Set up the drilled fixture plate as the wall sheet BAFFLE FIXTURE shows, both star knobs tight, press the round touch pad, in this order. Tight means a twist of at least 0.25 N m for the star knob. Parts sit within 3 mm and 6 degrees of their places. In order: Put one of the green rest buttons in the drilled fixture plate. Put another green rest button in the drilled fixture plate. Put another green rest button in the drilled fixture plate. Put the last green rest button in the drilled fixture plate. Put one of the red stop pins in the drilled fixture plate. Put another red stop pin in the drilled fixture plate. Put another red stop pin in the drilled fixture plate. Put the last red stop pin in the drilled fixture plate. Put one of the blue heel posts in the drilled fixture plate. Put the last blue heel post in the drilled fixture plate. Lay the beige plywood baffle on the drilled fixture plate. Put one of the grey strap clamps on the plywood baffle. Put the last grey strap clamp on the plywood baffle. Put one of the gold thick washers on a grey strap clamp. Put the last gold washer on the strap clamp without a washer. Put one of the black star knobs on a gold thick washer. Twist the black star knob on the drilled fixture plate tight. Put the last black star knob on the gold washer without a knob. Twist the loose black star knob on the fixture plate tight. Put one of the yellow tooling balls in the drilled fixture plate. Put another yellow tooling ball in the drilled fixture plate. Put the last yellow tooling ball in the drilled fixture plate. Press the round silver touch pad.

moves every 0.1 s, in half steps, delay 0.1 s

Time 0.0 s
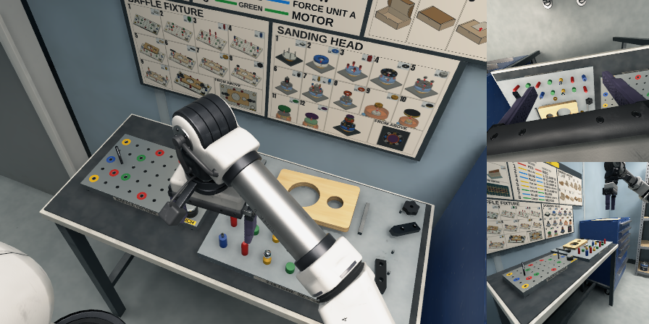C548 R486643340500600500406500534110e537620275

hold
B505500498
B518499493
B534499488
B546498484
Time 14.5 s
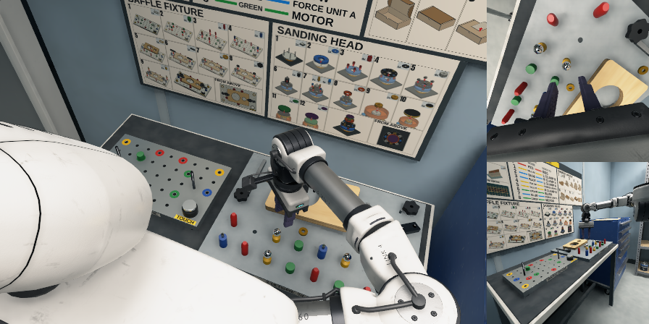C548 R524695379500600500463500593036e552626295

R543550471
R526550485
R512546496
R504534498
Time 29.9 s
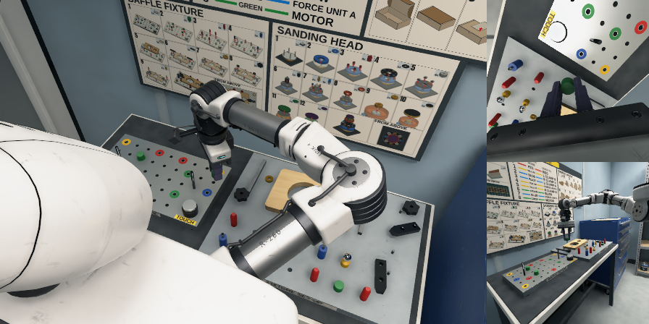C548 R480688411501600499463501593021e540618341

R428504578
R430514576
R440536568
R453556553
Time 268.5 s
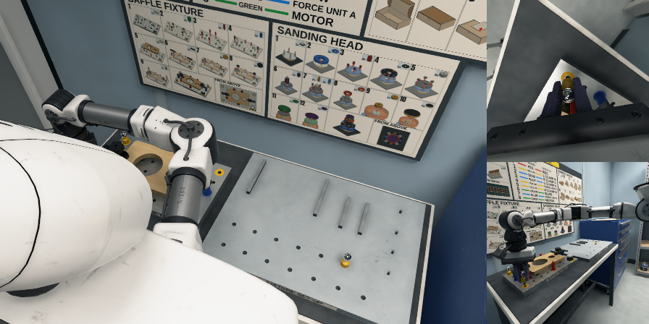C548 R392709430500600500463500593019e474645392

R504508502
R502510500
R500512498
R500510498
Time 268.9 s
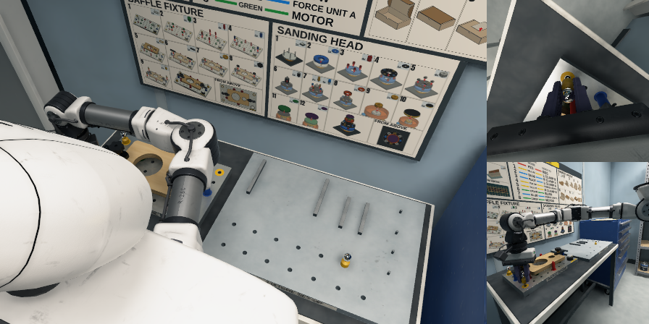C548 R393710430500600500463500593019e474645392

R500510500
R500510500
R500512500
R500512500
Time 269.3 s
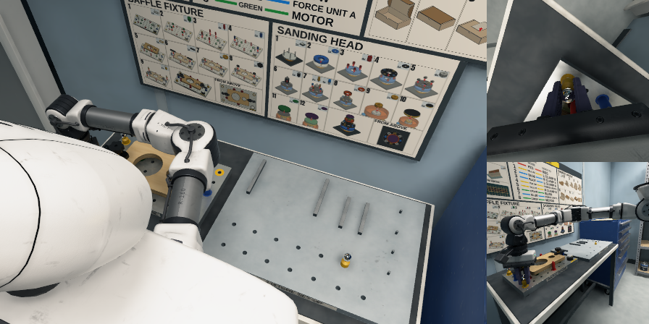C548 R392713430500600500463500593019e474647392

R500512500
R500512500
R500508500
hold
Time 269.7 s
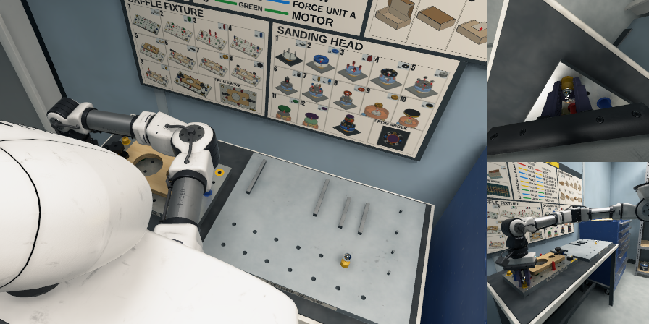C548 R392715430500600500463500593019e474648392

hold
R500500500
hold
hold
hold
R500502500500500500515
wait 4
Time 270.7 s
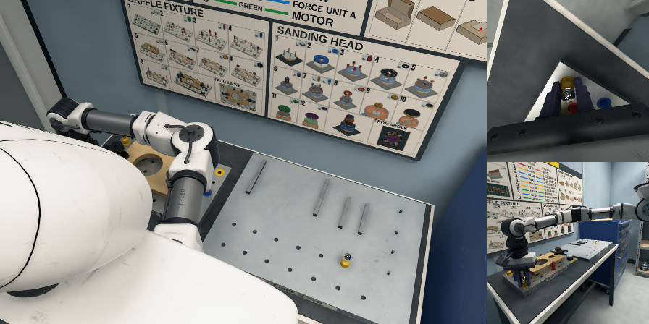C548 R392715430500600500463500593030e474648392

hold
R500496500
R500486500
R500472500
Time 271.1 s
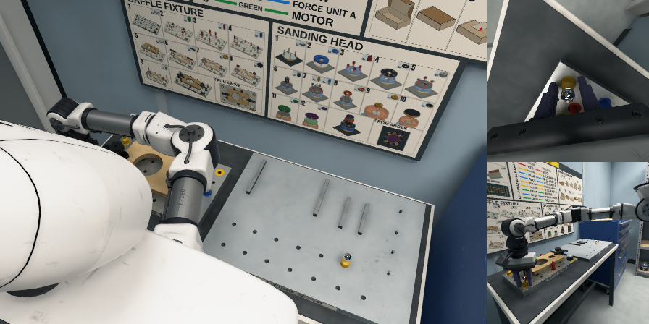C548 R392715430500600500463500593034e474648392

R500448500
R502426498
R514410492
R530404485500500500505
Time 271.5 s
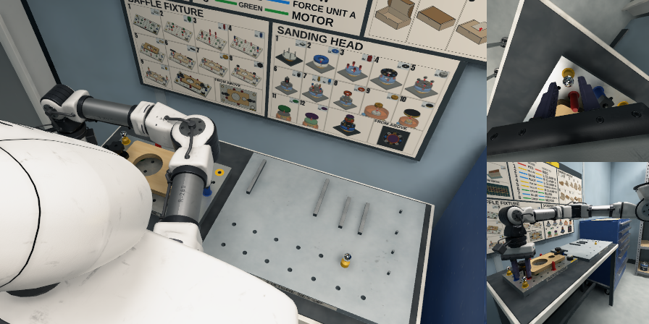C548 R393703430500600500463500593034e475643391

R553418477
R573440468
R591470462
R601490459498500498505
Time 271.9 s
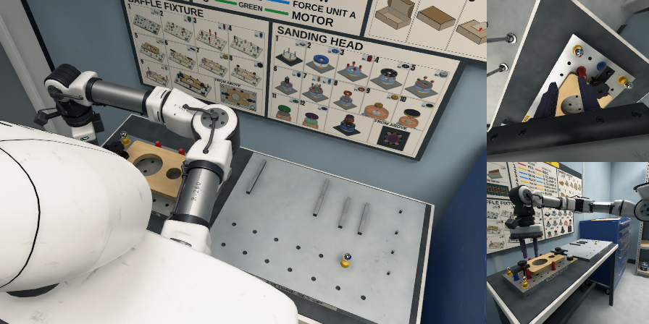C548 R405687424500600501463499593034e486633388

R605498457498500500505
R607498457498500500505
R607498461500500500505
R607498463500500498497
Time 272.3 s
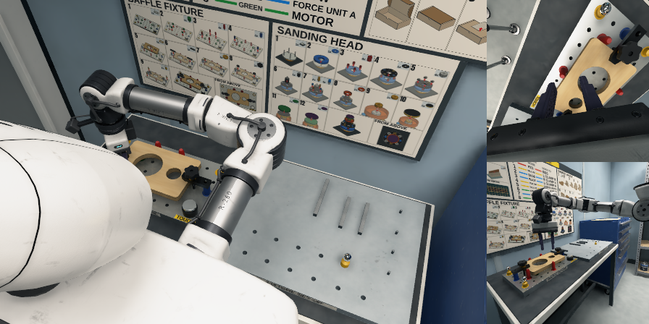C548 R427686415500600501463499593039e507632380

R605502461e590510436
R605506457
R603506455498500500500
R603500455
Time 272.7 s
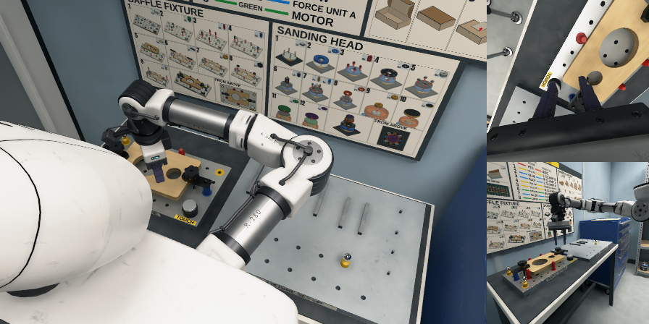C548 R449686407500600501463499593036e526633366

R601500455
R601502457
R601502459
R603502459
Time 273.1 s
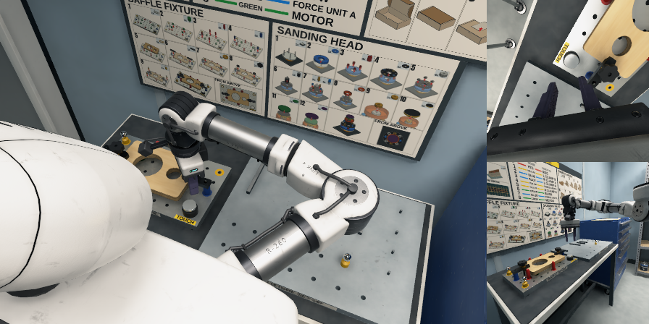C548 R470687397500600501463499593036e542635347

R603500459
R601498459
R601500459
R605502459e523520393
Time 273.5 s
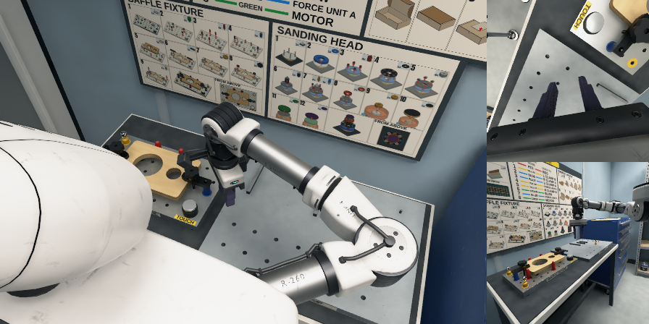C548 R491686389500600501463499593036e552638325

R605500459e515520398
R605498459e507518404
R605500459e499494406
R603502459e494476408
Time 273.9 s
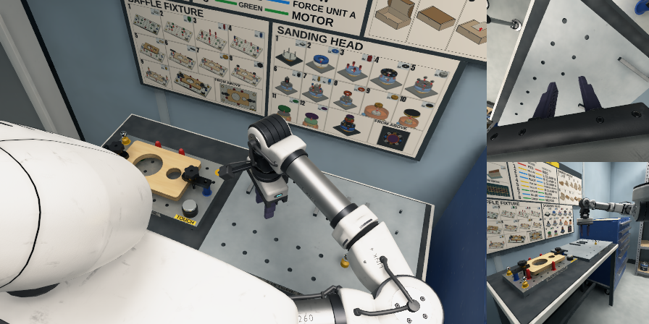C548 R513686380500600501463499593036e555642303

R603502459e490482418
R603500461
R603500459
R601502459
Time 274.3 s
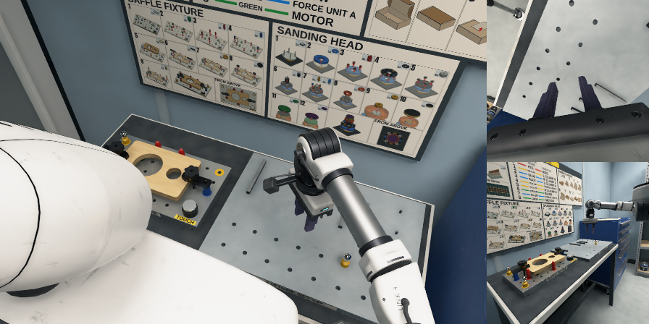C548 R535687371500600501463500593036e553640285

R593512461
R585524466
R565542472
R545554481
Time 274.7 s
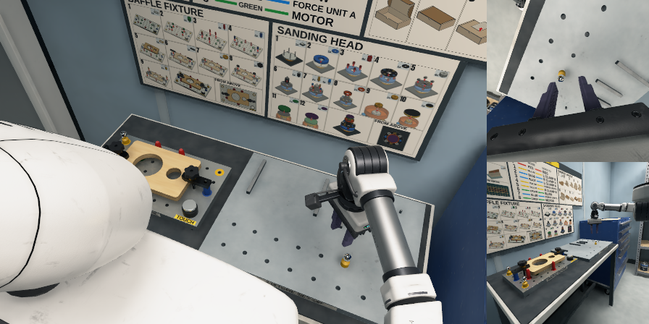C548 R554690364500600500463500593036e551642274

R524556491
R510550496
R502538498
R500524498
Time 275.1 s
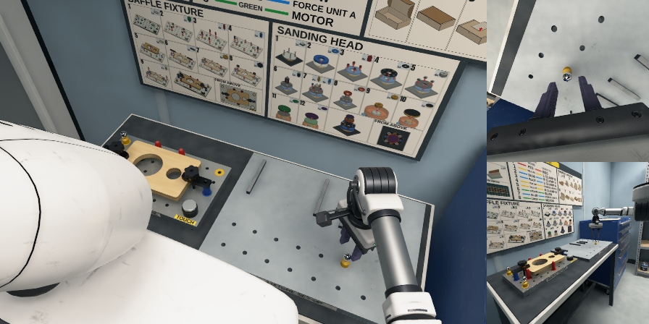C548 R559701362500600500463500593036e550648272

R498512500
R498504500
hold
hold
R500516500
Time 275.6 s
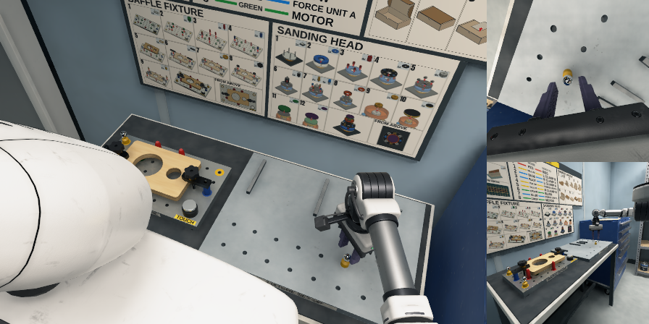C548 R558704361500600500463500593036e550650271

R502532500
R502544500
R500546500
R500540500
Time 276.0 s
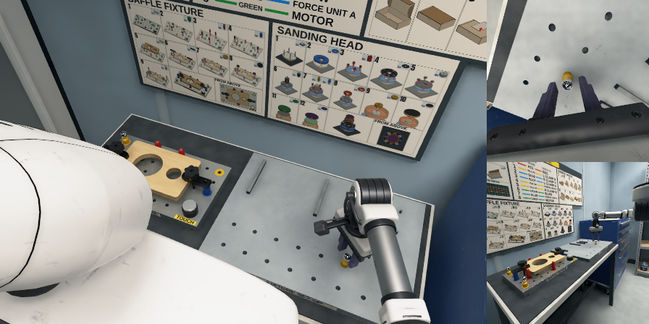C548 R559708361500600500463500593036e550652271

R500530500
R500516500
R500506500
hold
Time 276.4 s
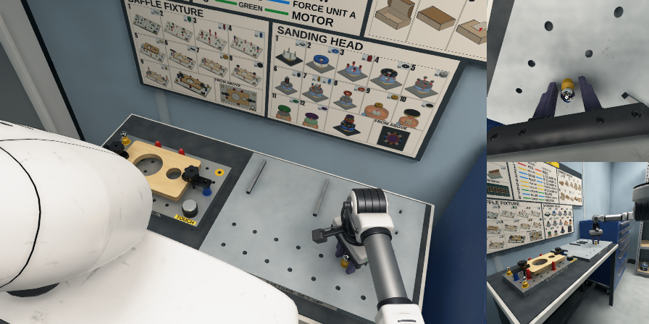C548 R559716361500600500463500593036e549655271

R500500500500500500472
hold
hold
hold
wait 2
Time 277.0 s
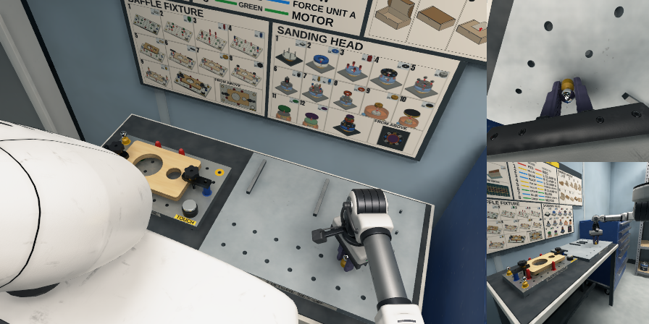C548 R559716361500600500463500593020e549655271

R500496500
R500484500
R498470502e502490504
R490452508e504482510
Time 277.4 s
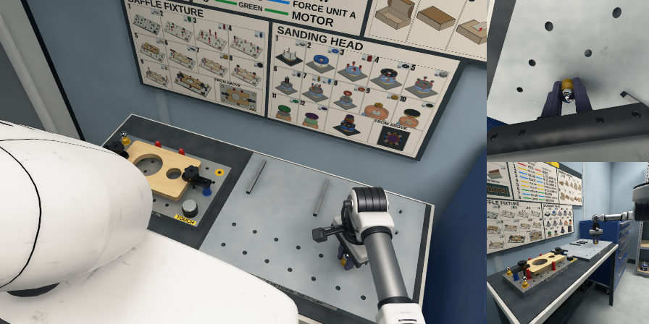C548 R559714361500600500463500593019e550655271

R479442521e509474524
R455450543e513476542
R434468562e518488566
R424484574
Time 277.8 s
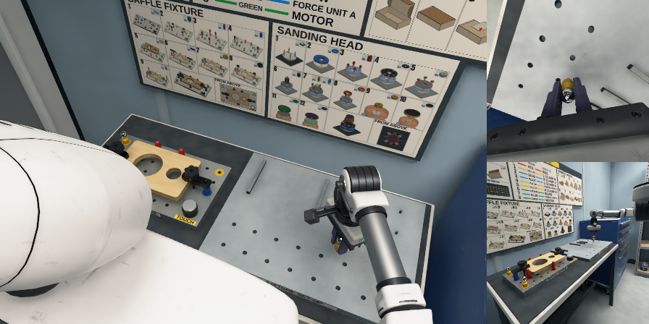C548 R552703368500600500463500593019e551650276

R422494576
R420496578
R416502578
R416504578
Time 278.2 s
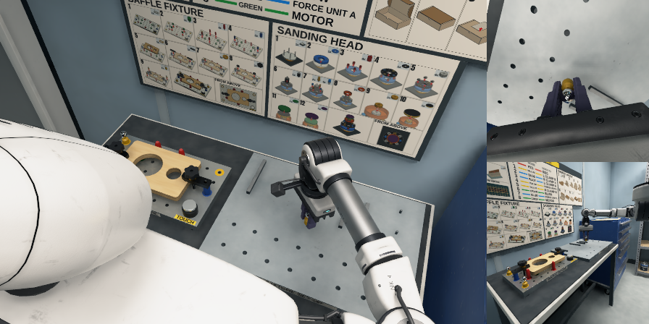C548 R535702384501600500463500593019e555649293

R416504576
R418502574
R418500574
R418498574e479502599
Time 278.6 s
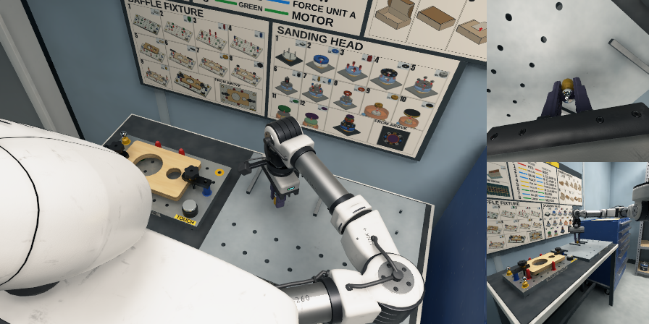C548 R518703400501600500464500593019e554648315

R418496574e471504601
R420496576
R422496576
R424502572
